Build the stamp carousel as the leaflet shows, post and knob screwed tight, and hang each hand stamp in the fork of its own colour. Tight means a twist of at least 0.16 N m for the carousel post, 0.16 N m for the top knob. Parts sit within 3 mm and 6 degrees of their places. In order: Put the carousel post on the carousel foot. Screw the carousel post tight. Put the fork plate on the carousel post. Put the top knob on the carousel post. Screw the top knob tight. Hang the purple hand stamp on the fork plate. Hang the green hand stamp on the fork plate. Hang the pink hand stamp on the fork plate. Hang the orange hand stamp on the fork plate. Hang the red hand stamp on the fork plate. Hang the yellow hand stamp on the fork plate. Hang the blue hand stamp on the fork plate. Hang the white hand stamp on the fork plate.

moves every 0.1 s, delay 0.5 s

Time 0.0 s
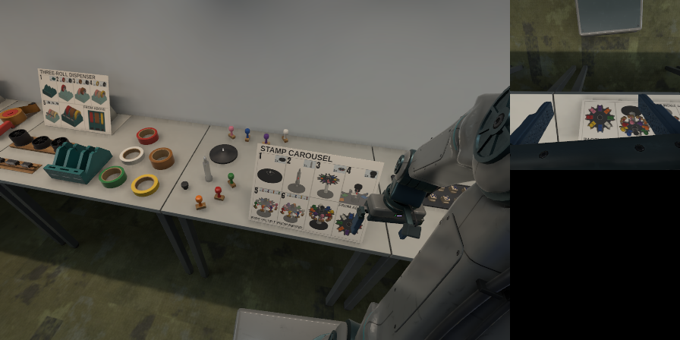C545 R576641332500600500401500512110e547520277

hold
R500496500
R500489500
R500478500
R500467500
R499464500
R499468500
R500476500
R501485500
R501492500
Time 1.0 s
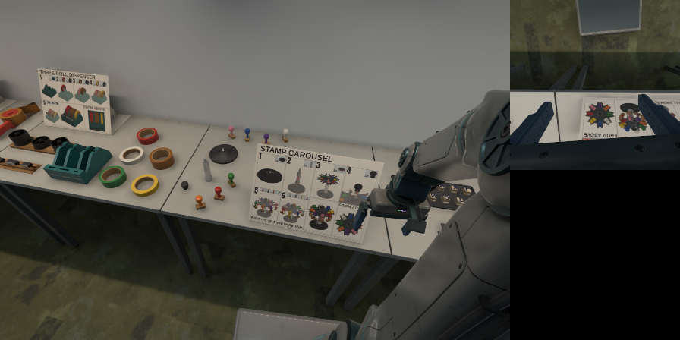C545 R576630332500600500401500512110e544519271

hold
hold
hold
B500500504
B500500515
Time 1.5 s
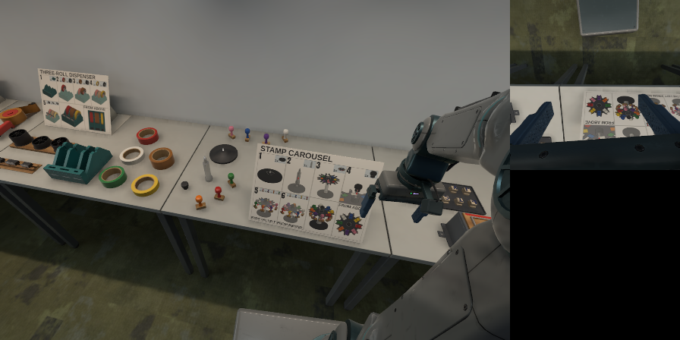C545 R576621332500600500401500512110e541518265

B500500531
R499500500 B500500547
B500500559
R499500500 B500500568
R499500500 B500500573
B500500575
